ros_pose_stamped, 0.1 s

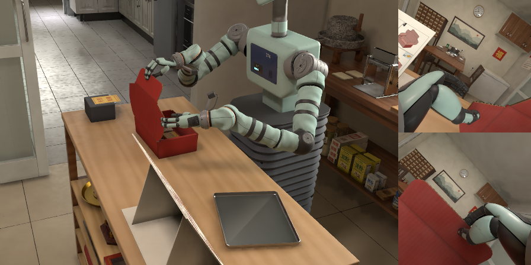R 597 -37 271, 67 -2 -74, 74 -3 67, 0, tips 13 42 101, 19 50 106, 8 50 107. L 620 176 202, 37 -90 -22, -92 -38 2, 40, tips 12 -13 104, 18 -66 105, 4 -66 105. Base. Camera 1242 1450 877, -45 -77 -46, -87 48 5
right_pose: {position: {x: 0.5972, y: -0.0370, z: 0.2711}, orientation: {x: 0.670, y: 0.648, z: 0.254, w: 0.257}}
right_gripper: {position: 0.0000}
right_thumb: {thumb_x: 0.0135, thumb_y: 0.0421, thumb_z: 0.1012}
right_index: {index_x: 0.0187, index_y: 0.0497, index_z: 0.1063}
right_middle: {middle_x: 0.0085, middle_y: 0.0498, middle_z: 0.1070}
left_pose: {position: {x: 0.6205, y: 0.1760, z: 0.2024}, orientation: {x: 0.652, y: -0.428, z: 0.516, w: 0.354}}
left_gripper: {position: 0.0400}
left_thumb: {thumb_x: 0.0123, thumb_y: -0.0132, thumb_z: 0.1045}
left_index: {index_x: 0.0179, index_y: -0.0658, index_z: 0.1053}
left_middle: {middle_x: 0.0037, middle_y: -0.0658, middle_z: 0.1051}
base: {forward: 0.0000, left: 0.0000, turn_left: 0.000}

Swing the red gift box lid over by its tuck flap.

right_pose: {position: {x: 0.5999, y: -0.0364, z: 0.2578}, orientation: {x: 0.667, y: 0.651, z: 0.254, w: 0.259}}
right_thumb: {thumb_x: 0.0177, thumb_y: 0.0676, thumb_z: 0.0843}
right_index: {index_x: 0.0156, index_y: 0.0229, index_z: 0.0925}
right_middle: {middle_x: 0.0038, middle_y: 0.0322, middle_z: 0.0980}
left_pose: {position: {x: 0.6229, y: 0.1757, z: 0.2008}, orientation: {x: 0.653, y: -0.428, z: 0.515, w: 0.355}}
left_gripper: {position: 0.0397}
left_thumb: {thumb_x: 0.0121, thumb_y: -0.0129, thumb_z: 0.1045}
left_index: {index_x: 0.0179, index_y: -0.0658, index_z: 0.1052}
left_middle: {middle_x: 0.0037, middle_y: -0.0661, middle_z: 0.1051}
base: {forward: 0.0000, left: 0.0001, turn_left: 0.000}
